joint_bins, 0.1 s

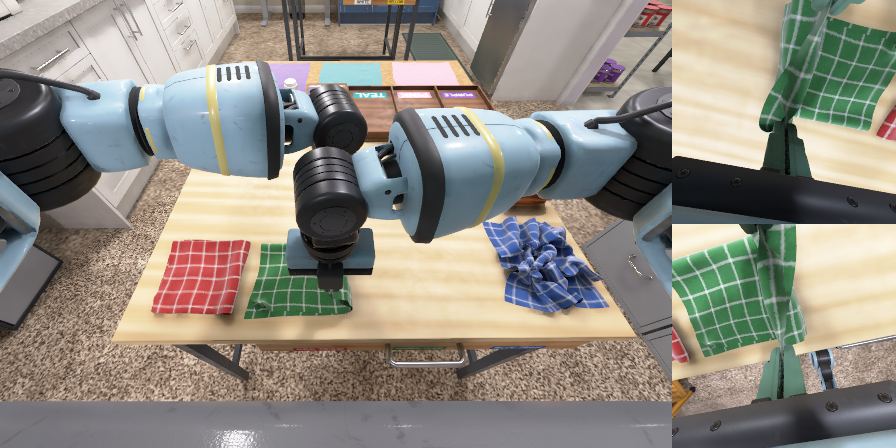R joints 120 13 -97 111 88 -83 98, 388 7 866, 0 0 -100, 1 -100 0, 3. L joints 123 11 -101 86 94 -80 -105, 514 1 867, 1 -1 -100, -1 100 -1, 2. Torso joints 378. Base. Head 0 53. Camera 199 0 1272, 61 0 -80, 0 -100 0

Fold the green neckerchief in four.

126 118 128 118 127 128 128 1 127 137 127 136 125 129 127 0 128 128 128 128 128 128
